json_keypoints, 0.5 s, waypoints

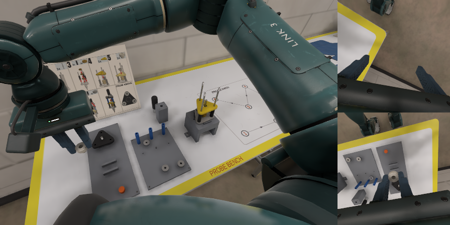R 359 60 1056, 0 0 -100, 1 100 0, 22. L 278 361 967, 0 -1 -100, -29 96 -1, 110. Base. Head -26 46. Camera 102 -35 1353, 63 -30 -72, -43 -90 0
{"right": {"points": [358.8, 59.8, 1175.7, 359.2, 38.5, 1055.7, 359.5, 81.0, 1055.7]}, "left": {"points": [277.8, 361.5, 1087.2, 259.1, 423.0, 966.9, 296.8, 298.6, 967.6]}, "base": [0.0, 0.0, 0.000], "head": [-0.450, 0.798]}

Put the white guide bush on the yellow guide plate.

{"right": {"points": [387.4, -106.3, 1197.5, 387.6, -116.5, 1077.6, 387.7, -96.5, 1077.5]}, "left": {"points": [277.9, 361.1, 1087.3, 259.1, 422.7, 967.0, 296.8, 298.3, 967.7]}}
